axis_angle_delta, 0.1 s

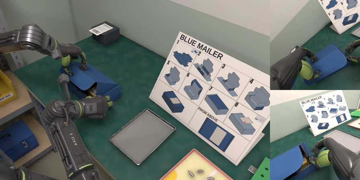R 485 -61 873, 61 48 -63, 62 -79 0, 14, tips 21 34 123, 24 63 125, 6 62 125, -10 40 66, -22 39 60. L 502 72 947, 8 0 -100, -99 12 -8, 36, tips 15 -22 124, 24 -72 125, 6 -73 126, -10 -40 66, -22 -39 59. Base. Camera 84 -544 1506, 57 45 -69, 61 -79 0

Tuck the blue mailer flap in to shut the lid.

right position: 0.1 0.0 -0.8; rotation: -0.59 0.78 -0.22 0.7; gripper: 1.7; thumb: -0.8 -0.3 0.1; index: 0.1 0.0 0.0; middle: 0.0 0.0 0.0; ring: 0.0 0.1 -0.1; little: 0.0 0.0 0.0
left position: 0.0 0.0 -0.8; rotation: -0.17 -0.99 0.00 8.1; gripper: 3.6; thumb: 0.0 0.1 0.1; index: 0.0 0.1 0.0; middle: 0.0 0.1 0.0; ring: 0.0 0.0 0.0; little: 0.0 -0.1 0.0
base: 0.0 0.0 0.0
